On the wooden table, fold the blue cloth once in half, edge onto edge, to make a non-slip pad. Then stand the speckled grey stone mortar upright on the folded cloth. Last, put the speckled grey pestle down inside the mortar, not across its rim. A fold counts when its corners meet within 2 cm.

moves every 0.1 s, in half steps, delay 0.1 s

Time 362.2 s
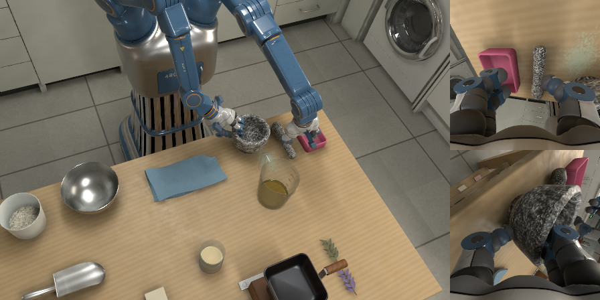C558 R535793453569572492572431492018t500473615i515514616m486514616e474686487 L588784445516597516410521462046t500535616i515467617m485467617e541712501

R502444500e479466514
R502440502e475466513
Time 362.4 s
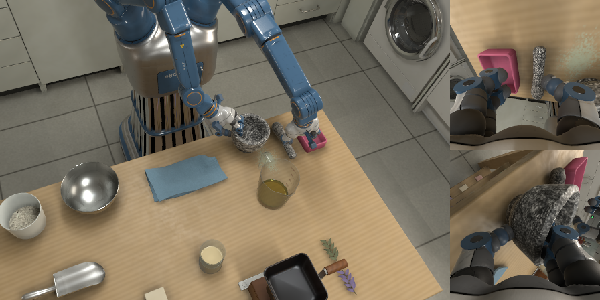C558 R535791453568573492572431492018t500473615i515514617m486514616e474684488 L588784445516597516410521462046t500535616i515467617m485467617e541711501

R495440503e475470511
R496450501
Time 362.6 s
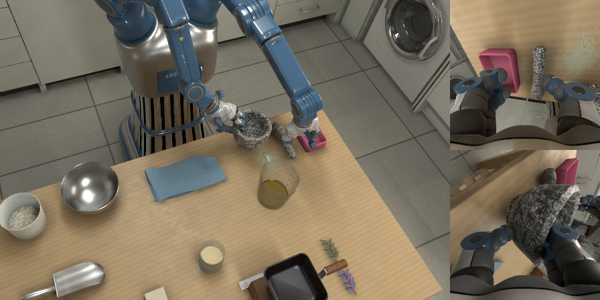C558 R535785453568572492572431492018t500473615i515514617m486514616e472680490 L588784445516597516410521462046t500535616i515467617m485467617e541712501

R498466500
R500482502
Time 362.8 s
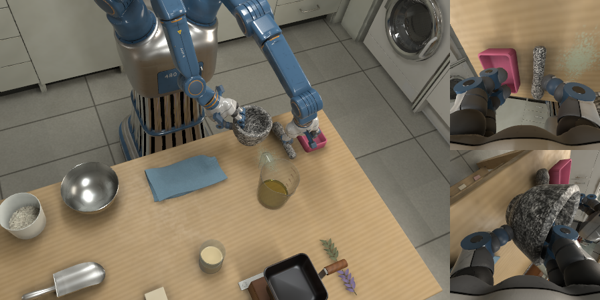C558 R535780453569572492572431492018t500473615i515514617m486514616e469677492 L588784445516597516410521462046t500535616i515467617m485467617e541711501

hold
hold
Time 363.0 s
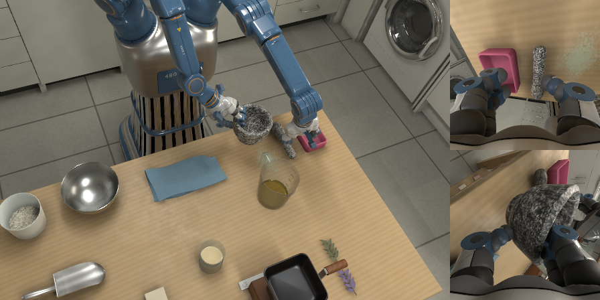C558 R535779453569572492572431492018t500473615i515514617m486514616e469676492 L588784445516597516410521462046t500535616i515467617m485467617e541711501

hold
R487490493
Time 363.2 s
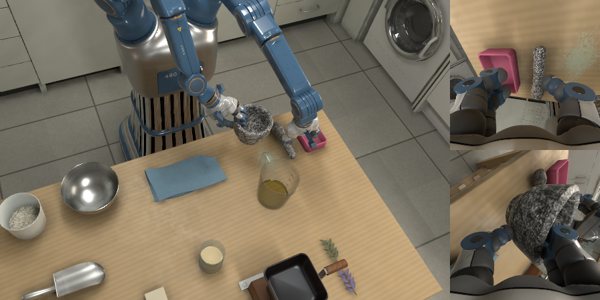C558 R535779453569572492572431492018t500473615i515514617m486514616e469676492 L588784445516597516410521462046t500535616i515467617m485467617e541711501

R474492485
R458494473i501486491m498486491
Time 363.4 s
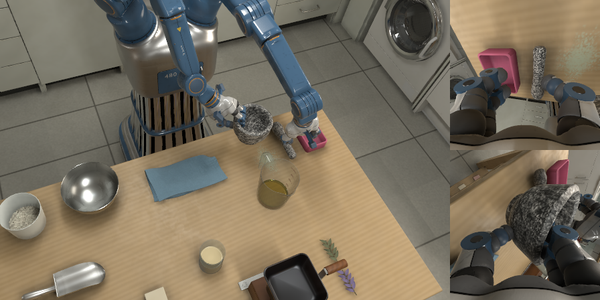C558 R534779452569572492572431492018t500473615i515514617m486514616e469676492 L588784445516597516410521462046t500535616i515467617m485467617e541711501

R446494465501500494500
R434494454500500492500
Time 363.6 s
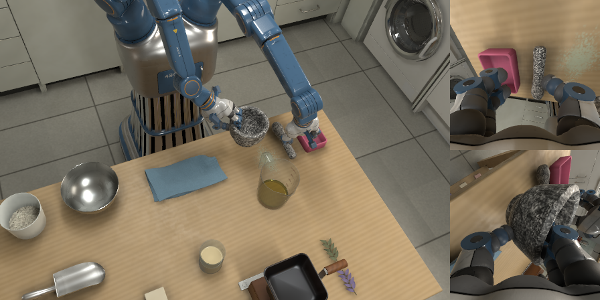C558 R530779450569572492572431492018t500473615i515514617m486514616e466676490 L588784445516597516410521462046t500535616i515467617m485467617e541711501

R427494449
R421494446
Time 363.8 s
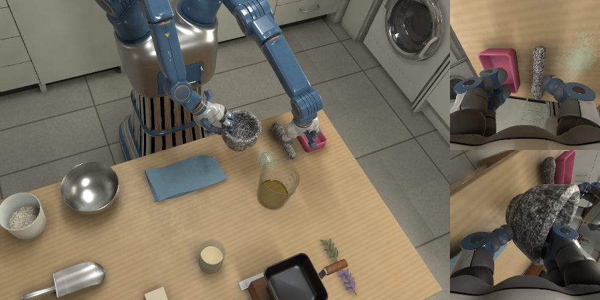C558 R523779445569572492571430492018t500473615i515514617m486514616e463677487 L588784445516597516410521462046t500535616i515467617m485467617e541711501

R421494446e467514471
R421496448499500494500
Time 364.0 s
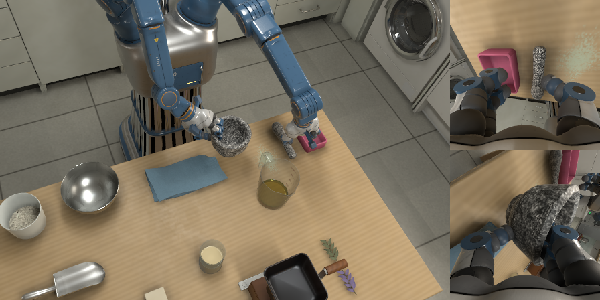C558 R515780438570571492571430492018t500473615i515514617m486514616e459678484 L588784445516597516410521462046t500535616i515467617m485467617e541711501

R421496448500500492500
R423498448
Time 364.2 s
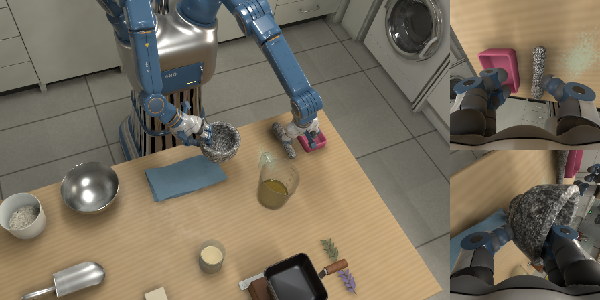C558 R506780432570571492571430492018t500473615i515514617m486513616e456679481 L588784445516597516410521462046t500535616i515467617m485467617e541712501

R426500451
R439508459
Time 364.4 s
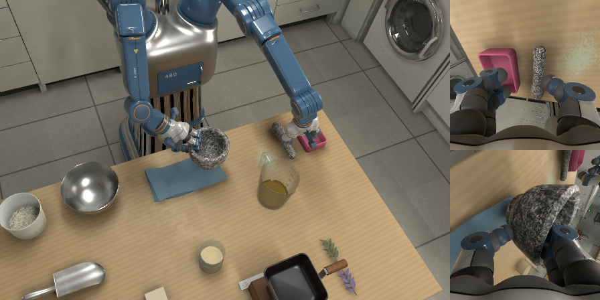C558 R497781426571570492570429492018t500473615i515514617m485513616e452681478 L588784445516597516410521462046t500535616i515467617m485467617e541711501

R450514466499500494500
R460522474t500520489i502486491m498487492
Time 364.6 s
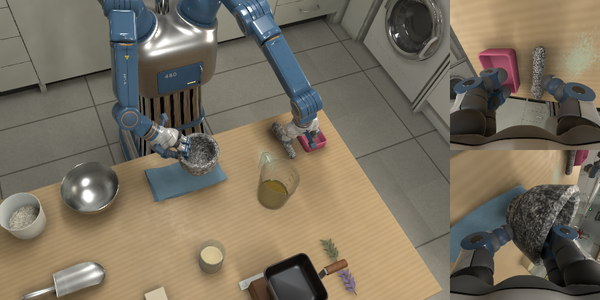C558 R490782421571570492570429492018t500473615i515514617m485513616e449684475 L588784445516597516410521462046t500535616i515467617m485467617e541711501

R467524479
R478520487499500494500
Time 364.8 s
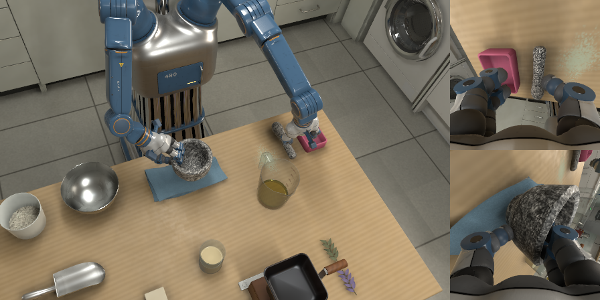C558 R485787417571570492569428492018t500473615i515514617m485513616e447690471 L588784445516597516410521462046t500535616i515467617m485467617e541711501

R489514496
R496510501
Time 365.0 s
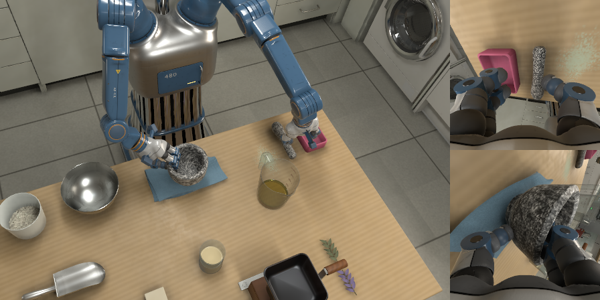C558 R483790416572569493569428492018t500473615i515514617m485513616e446692469 L588784445516597516410521462046t500535616i515467617m485467617e541711501

R495508503
hold
